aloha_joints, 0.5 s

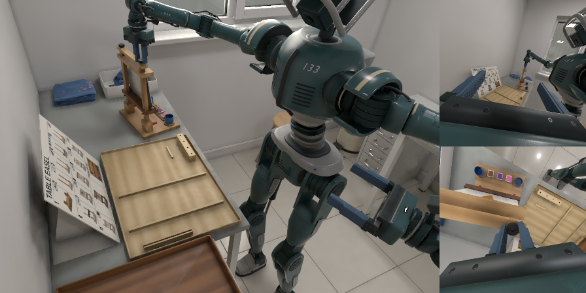R joints 66 80 -45 83 -97 111 -33, 400 -550 357, 0 1 -100, -54 84 1, 24. L joints 91 114 -102 107 7 78 -103, 301 380 443, 34 -93 14, -94 -35 0, 110. Torso joints 503. Base. Camera 775 634 876, -43 -66 -61, -86 51 6
[1.583, 1.997, -1.785, 1.874, 0.118, 1.365, -1.799, 1.00, 1.150, 1.392, -0.784, 1.443, -1.691, 1.930, -0.573, 0.22, 0.503, 0.000, 0.000, 0.000]

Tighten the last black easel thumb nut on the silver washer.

[1.583, 1.997, -1.785, 1.874, 0.118, 1.365, -1.799, 1.00, 1.131, 1.387, -0.760, 1.443, -1.699, 1.938, 0.198, 0.19, 0.503, 0.000, 0.000, 0.000]
